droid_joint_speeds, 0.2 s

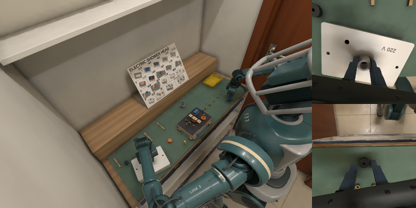R joints 81 80 -100 121 -101 75 -149, 346 -348 49, 0 0 -100, -21 98 0, 35. L joints 77 78 -89 104 -95 80 11, 403 413 70, -1 0 -100, -28 -96 0, 27. Torso joints 379. Base. Camera 48 534 936, 56 -38 -74, -66 -74 -13

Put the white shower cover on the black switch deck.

[0.00, 0.00, 0.00, 0.00, 0.00, 0.00, 0.00, 0.68, 0.22, 0.07, 0.20, 0.11, 0.15, 0.40, 0.02, 1.00, 0.000, 0.000, 0.000, 0.00]
